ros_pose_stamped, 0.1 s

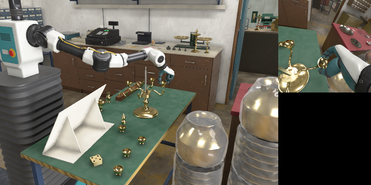R 424 -723 248, 14 23 -96, 83 -55 -1, 37, tips 16 18 124, 24 70 125, 6 71 125, -10 43 56, -22 42 51. Base. Camera -917 -1232 740, 83 42 -37, 45 -89 -1
pose: {position: {x: 0.4239, y: -0.7233, z: 0.2477}, orientation: {x: -0.874, y: -0.468, z: -0.115, w: 0.069}}
gripper: {position: 0.0374}
thumb: {thumb_x: 0.0165, thumb_y: 0.0183, thumb_z: 0.1243}
index: {index_x: 0.0239, index_y: 0.0702, index_z: 0.1255}
middle: {middle_x: 0.0064, middle_y: 0.0711, middle_z: 0.1250}
ring: {ring_x: -0.0097, ring_y: 0.0430, ring_z: 0.0557}
little: {little_x: -0.0221, little_y: 0.0421, little_z: 0.0505}
base: {forward: 0.0000, left: 0.0000, turn_left: 0.000}

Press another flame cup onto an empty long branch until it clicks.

pose: {position: {x: 0.4278, y: -0.7203, z: 0.2328}, orientation: {x: -0.873, y: -0.468, z: -0.117, w: 0.075}}
gripper: {position: 0.0229}
thumb: {thumb_x: 0.0172, thumb_y: 0.0392, thumb_z: 0.1194}
index: {index_x: 0.0225, index_y: 0.0598, index_z: 0.1232}
middle: {middle_x: 0.0062, middle_y: 0.0609, middle_z: 0.1219}
ring: {ring_x: -0.0098, ring_y: 0.0432, ring_z: 0.0556}
little: {little_x: -0.0215, little_y: 0.0412, little_z: 0.0509}
base: {forward: -0.0001, left: 0.0001, turn_left: 0.000}
